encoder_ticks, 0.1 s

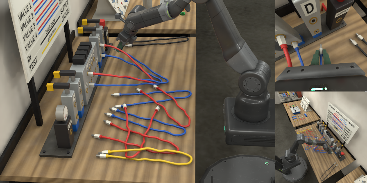R joints 17 40 73 -5 37 9, 676 -264 73, 47 -20 -86, -38 -92 0, 13. Torso joints 324. Base. Camera 302 1563 1025, 13 -83 -54, -99 -13 -5
2238,2499,2881,1991,2464,2149,13,324,0,0,2048

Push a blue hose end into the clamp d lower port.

2281,2509,2819,2146,2522,1866,0,324,0,0,2048
